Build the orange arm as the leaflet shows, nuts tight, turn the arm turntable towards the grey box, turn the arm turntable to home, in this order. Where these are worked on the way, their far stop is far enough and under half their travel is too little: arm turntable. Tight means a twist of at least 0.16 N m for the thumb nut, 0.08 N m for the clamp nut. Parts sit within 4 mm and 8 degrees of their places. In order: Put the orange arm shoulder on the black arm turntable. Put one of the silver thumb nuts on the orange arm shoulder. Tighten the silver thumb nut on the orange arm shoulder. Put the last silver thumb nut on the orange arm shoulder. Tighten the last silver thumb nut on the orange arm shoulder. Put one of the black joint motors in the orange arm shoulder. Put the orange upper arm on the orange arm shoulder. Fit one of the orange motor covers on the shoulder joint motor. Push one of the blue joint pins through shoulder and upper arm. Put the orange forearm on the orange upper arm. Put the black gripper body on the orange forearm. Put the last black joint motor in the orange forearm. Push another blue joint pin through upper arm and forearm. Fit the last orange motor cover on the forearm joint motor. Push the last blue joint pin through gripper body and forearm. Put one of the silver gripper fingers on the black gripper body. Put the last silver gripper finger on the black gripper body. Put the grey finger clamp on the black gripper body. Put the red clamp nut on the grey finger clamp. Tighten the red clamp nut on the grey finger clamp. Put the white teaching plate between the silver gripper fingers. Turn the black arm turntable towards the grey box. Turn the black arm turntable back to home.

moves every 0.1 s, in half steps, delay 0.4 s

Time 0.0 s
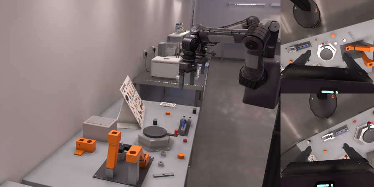C516 R601590674501600500441500419110e681505689 L565585577501600500442500419110e628515536

R504498500 L504498500
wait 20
B501501501
B505507506
R502500500 B512518514
B520529522
B526538529
B530545535
B532550538
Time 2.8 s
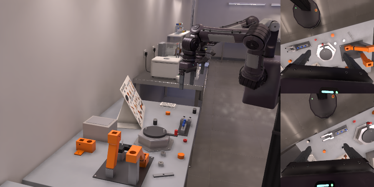C516 R599589672500600499442500418110e679505689 L564584575500600500443500418110e627515535

B532551539
B531549538
B529544534
B525537529
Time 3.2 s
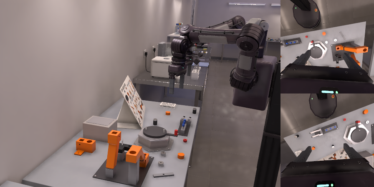C516 R572590654501600500450500413110e654506680 L547586555501600500451500413110e616515522

B519529523
B512519515
B505508506
hold
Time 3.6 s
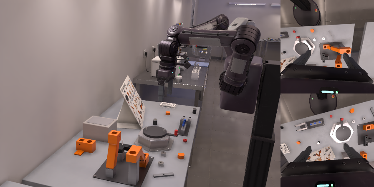C516 R546590629501600500460501408110e624505665 L532585527501600501461501408110e604515503

hold
hold
hold
hold
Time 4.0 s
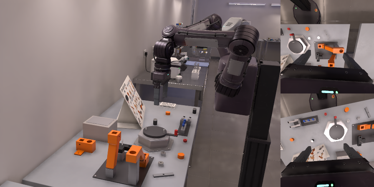C516 R538590621501600500464501407110e612505658 L528585518501600500465501406110e600515495

hold
hold
hold
hold
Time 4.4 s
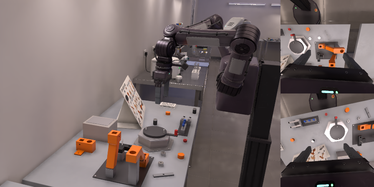C516 R538590622501600500464500407110e612505657 L529585519501600500464500407110e600515495

hold
L500500498
L500500496502498502500
L500500494504496502500
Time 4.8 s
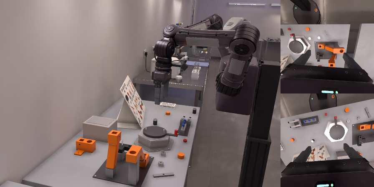C516 R538590622501600500464500407110e612505657 L529585519501600500464500407110e600515495

L499500488506494504500
L495500486508492507500
L493502481510492507500
L492504477512490507500
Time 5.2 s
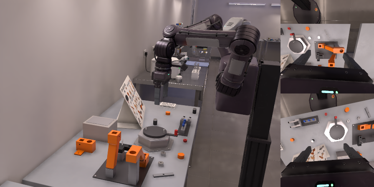C516 R538590622501600500464500407110e612505657 L528585519500600501465501406110e600516494

L492508477513488509500
L490510477515488509500
L486514477515488509500
L484518479517486509500
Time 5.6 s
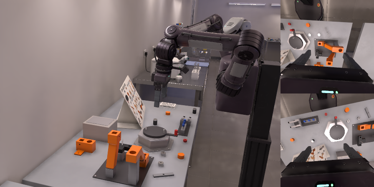C516 R538590622501600500464500407110e612505657 L526586515495600508471506405110e602519490

L481522483519486509500e504552466
L479526484519486509500e498558468
L475530490520488507500e494562469
L470534498522490508500e488564473
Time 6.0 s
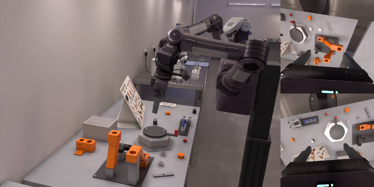C516 R538590622501600500464500407110e612505657 L523589509487597519480516403110e606527484

L465536507522490508500e484566477
L463536517520492507500e477566480
L458534525518494507500e469564486
L455534535518496505500e463560491
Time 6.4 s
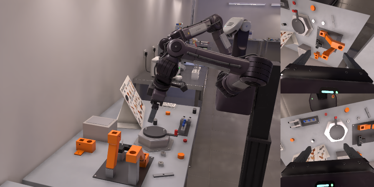C516 R538590622501600500464500407110e612505657 L517596506479592533488531406110e606540476

L453530545516496505500e456556497
L450524552512498505500e452550500
L449520560510500507500e447542508
L453518569508504505500e441536512
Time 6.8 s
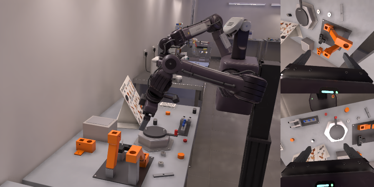C516 R538590622501600500464500407110e612505657 L507604510472585545491545411110e602554472

Re496502494 L454512577504506504500e437524517
L460512581500506504500e434514523
L468510584496508502500e434506527
Re492500497 L474508582492510503500e436494531
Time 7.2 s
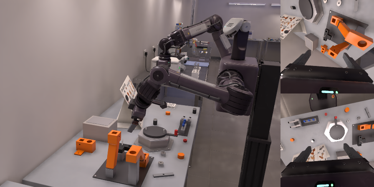C516 R538590622501600500464500407110e612506657 L495610523469579553490552415110e592566472

L478506579488510503500e439484534
L476498582481512507500e435470541
L479494571479510507500e441460544
L484492551479506507500e455460539
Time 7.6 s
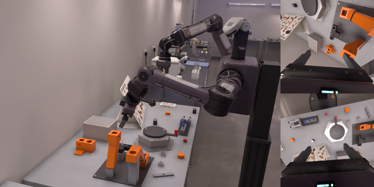C516 R538590622501600500464500407110e612505657 L486613540471579554484551416110e578569477

L485488535479506509500e463458535
L484484523477504510500e469456536
L483482515477502510500e475454534
L483478509479500511500e482456531
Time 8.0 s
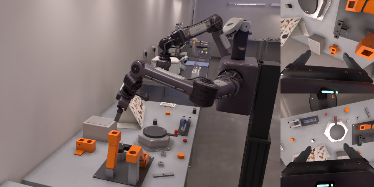C516 R538590622501600500464500407110e612506657 L481614555472585545476539411110e565564485

L484476503481498513500e488456527
L484478497483498511500e494460524
L486476493485498509500e494464522
L489476491485498509500e497470520
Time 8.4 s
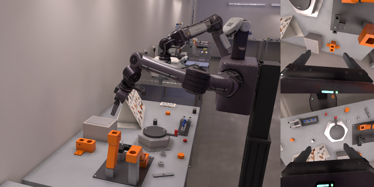C516 R538590622501600500464500407110e612505657 L476611560467589531471522407110e559554492

L491480489487498509500e499476516
L495484492492496505500e499482512
L498488496496498504500e497486512
L500492498
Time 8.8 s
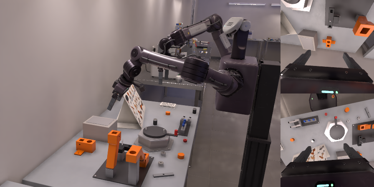C516 R538590622501600500464500407110e612505657 L472606559459589519471507404110e557545497

L502496500498500502500
hold
hold
hold
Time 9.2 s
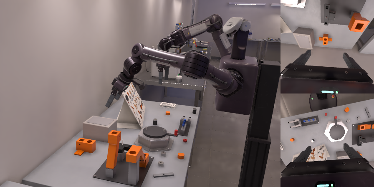C516 R538590622501600500464500407110e612505657 L470603557456589513473501404110e558541499

hold
hold
L506496502
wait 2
L504500502500500500497
L496512504
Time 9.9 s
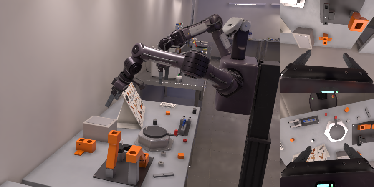C516 R538590622501600500464500407110e612505657 L470603557455588513473500404110e558541499

L487528509500500502491e481522509
L477548512e473532512
L469564516502500502491e471536516
L462574521502500504500
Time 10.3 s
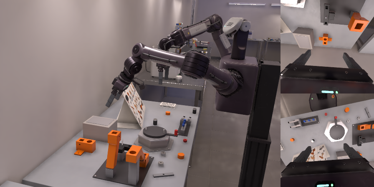C516 R538590622501600500464500407110e612505657 L470603557455588513473500404110e558541499

L460582523502500506492
L460582523502500506500
L460582521502500506493
L458584521
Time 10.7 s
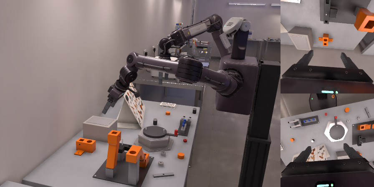C516 R538590622501600500464500407110e612505657 L464616560454588513473500404094e553546501

L458582521502500504494
L462576521504500506500
L468566520502500506497e477552538
L477550514e481544537
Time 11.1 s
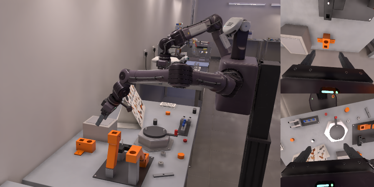C516 R538590622501600500464500407110e612505657 L454635564451586514473500404079e546554508

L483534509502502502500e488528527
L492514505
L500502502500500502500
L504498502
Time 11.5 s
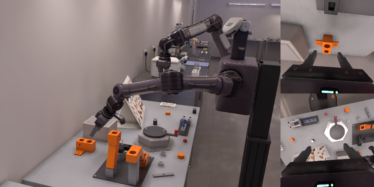C516 R538590622501600500464500407110e612505657 L445652569449585514473500404070e540564517

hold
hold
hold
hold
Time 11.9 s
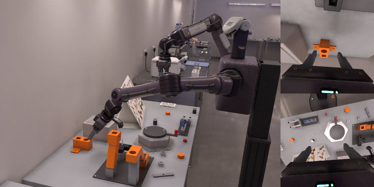C516 R538590622501600500464500407110e612505657 L443656569448584515473501404070e538567520

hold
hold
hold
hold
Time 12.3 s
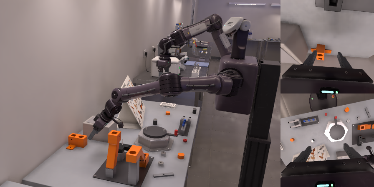C516 R538590622501600500464500407110e612505657 L443656569448584515473500404070e538567520

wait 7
L495500508502500504503
L487506517501500508497
L478510526503500510500
L471514534505500514492
L465516540505500518500
L463518541505500518496
L461526535503500514500
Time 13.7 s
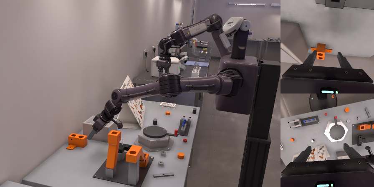C516 R538590622501600500464500407110e612505657 L441656571446582516473500404073e538568521

L460532525501500508500
L463534517
L469532512
L477526508
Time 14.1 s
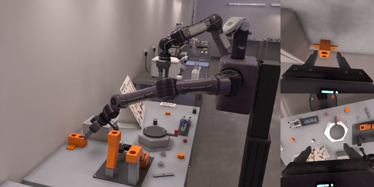C516 R538590622501600500464500407110e612505657 L433660579436575519472501404064e536575529

L487516507e518552582
L500504504500500502500e515532547
hold
hold
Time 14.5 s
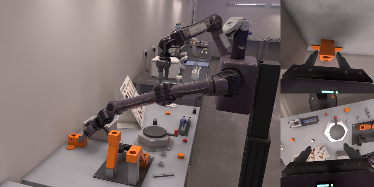C516 R538590622501600500464500407110e612505657 L424669583434573519472500404064e536586545

hold
hold
hold
L510496501500500500460
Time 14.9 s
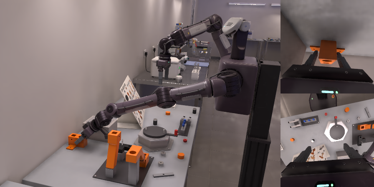C516 R538590622501600500464500407110e613505657 L421671585434572520472500404064e538592555

L510494499500500500460
L510494499500500500460
L508494499
L508496501500500500460
L508496499500500500460
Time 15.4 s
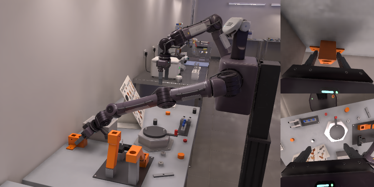C516 R538590622501600500464500407110e612505657 L421671585434572519472500404064e538592556

L510496501500500500490
L510496499500500502490
L510496499500500500490
L510496499500500500500
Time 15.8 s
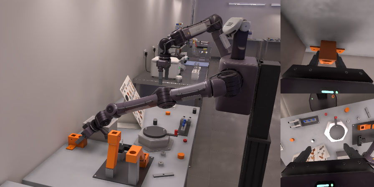C516 R538590622501600500464500407110e612505657 L421671584434572520472501404046e538593557

hold
hold
hold
hold
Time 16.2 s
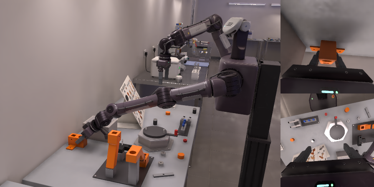C516 R538590622501600500464500407110e612505657 L421671584434572520472501404046e538593556

hold
L512496497e499504490
L514490497e496500474
L512478495e496498470
L510472497e496494474
L512472497e496490474
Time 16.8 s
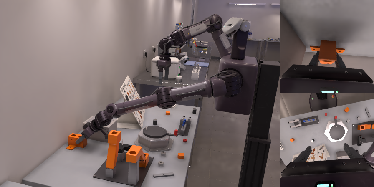C516 R538590622501600500464500407110e612505657 L421671585434572520472501404046e538592555

L520454495
L531432490
L549426490500510500500
L565428491500520500500
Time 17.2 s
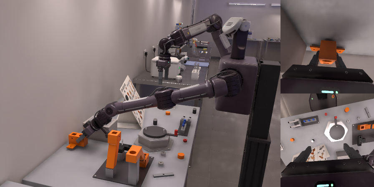C516 R538590622501600500464500407110e612505657 L422669584434572520472500404046e537591547

L575432491500524500500
L579440494500526500500e526468422
L580452500500528500500e529472432
L580466506500530500500
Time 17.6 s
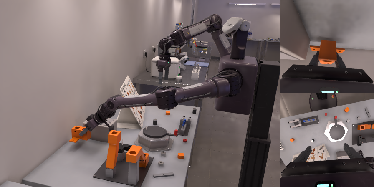C516 R538590622501600500464500407110e612505657 L429657582434572521469500405046e537584528

L576478510500534500500
L569484511500536498500
L569490513502536498500
L573494515502534500500
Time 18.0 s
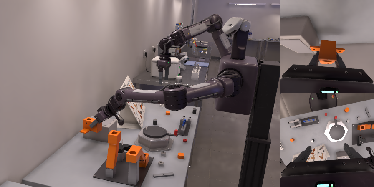C516 R538590622501600500464500407110e612505657 L445644581439572533451499413046e544577508

L575496514500534500500
L573494513500536500500
L573496515500536500500
L573496513500536500500
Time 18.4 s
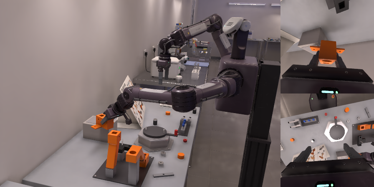C516 R538590622501600500464500407110e612505657 L461640583450572548430500428046e551575498

L573496513500536498500
L573496511500534498500
L575496514500534500500
L575498514500534500500
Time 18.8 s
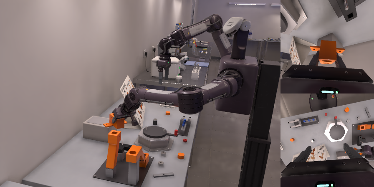C516 R538590622501600500464500407110e612505657 L477639586465572560414499450046e556575492

L575500514500536500500
L577504514500536500500
L581508516500534500500
L585514518500534500500
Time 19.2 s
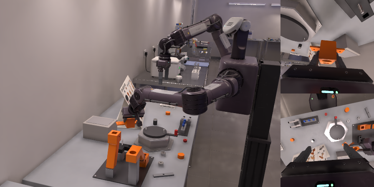C516 R538590622501600500464500407110e612505657 L493639589482572567403500475046e559574489

L581516518500532500500
L573516515500528498500e489498507
L557514512500522498500
L541508509500516500500
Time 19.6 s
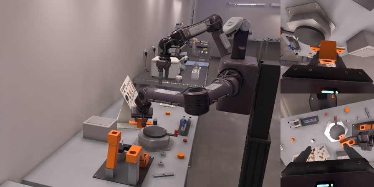C516 R538590622501600500464500407110e612505657 L510640592501572569400500502046e560574488

L524504506498510500500
hold
hold
hold
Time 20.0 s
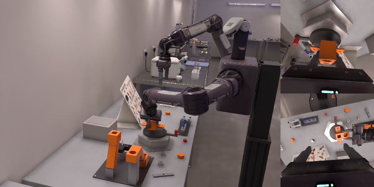C516 R538590622501600500464500407110e612506657 L526644596516572567403500523046e559574489

L500502500
L498506498
L498508498
L498506500
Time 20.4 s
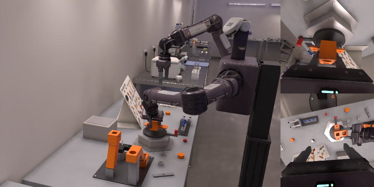C516 R538590622501600500464500407110e612505657 L529645596519573566404501527046e558574490

L500502500
hold
L502498500
hold
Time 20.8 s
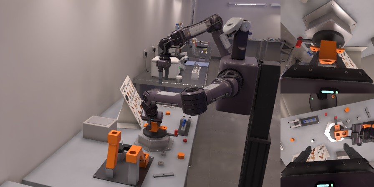C516 R538590622501600500464500407110e612505657 L528647596519573566404501527046e558575490

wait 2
L502500502
L502504502
L502506500
L502506500
L504506500
L504506500
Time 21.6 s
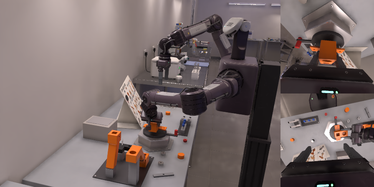C516 R538590622501600500464500407110e612505657 L527647596519573566404501527046e558575490

L504506502
L502506502
L502506500
L502506500
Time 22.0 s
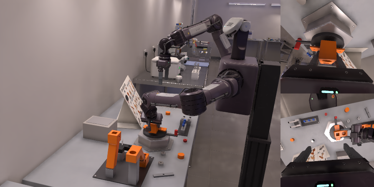C516 R538590622501600500464500407110e612505657 L527649596519573566404501527046e558575491

L502506502
L504506502
L504506500
L504508500
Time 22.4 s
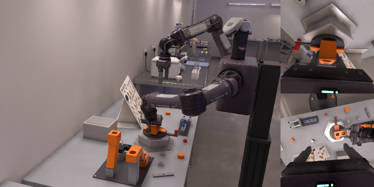C516 R538590622501600500464500407110e612505657 L527651596519573566404501527046e557576491

L502498500500500500500
hold
hold
hold
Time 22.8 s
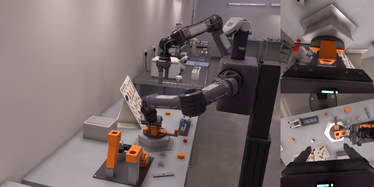C516 R538590622501600500464500407110e612505657 L527652596519572566404501527046e557576491

hold
hold
L504498502500500500514
L504498502500500502512
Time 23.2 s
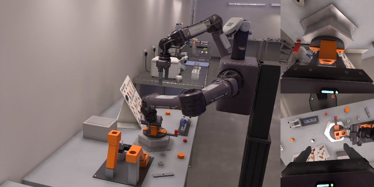C516 R538590622501600500464500407110e612506657 L527652596519572566404501527046e557576491

hold
L502500500500500500500
hold
hold
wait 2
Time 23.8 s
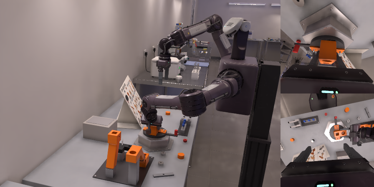C516 R538590622501600500464500407110e612505657 L527652596519572566404500527050e557576491

R504500504500506500500 L502492496
R503502508500514500497 L501486492
R503504510500522500507 L499482486
R503506514500526500504 L497478482
R505508516500532502500 L496472478
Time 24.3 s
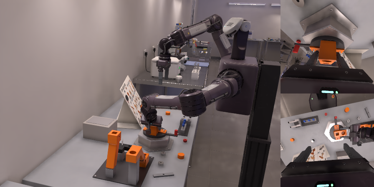C516 R538590622501600500463500407110e612505657 L527652596519572566404500527058e557576491

R505508516500536502490 L496472474
R505506518500536500495 L500474474
R505508518500536500500 L502480476498502502500
R505508516500536500500 L503486480494506504500
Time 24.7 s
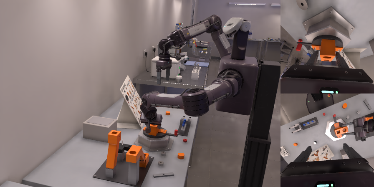C516 R538591624501600500447500415107e611506659 L526648592519572566404500527058e560575489

R505508516500534500497 L507492486490508503503
R503508518500536500500 L507496490490508503500
R505508518500536500491 L507496488490508505500
R505508516500536500500 L507496486490508505495
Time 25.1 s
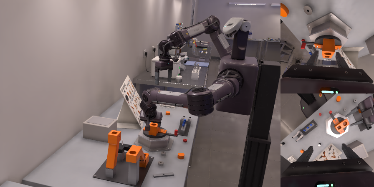C516 R539593628501600500425500433099e610508663 L526643586519573565404499528058e563573486

R505508516500536500500 L507496486490508505500
R505508516500536502497 L507496488490510505500
R505508516500536502494 L509498489490510505500
R503510516500536500500 L509498489490508505495
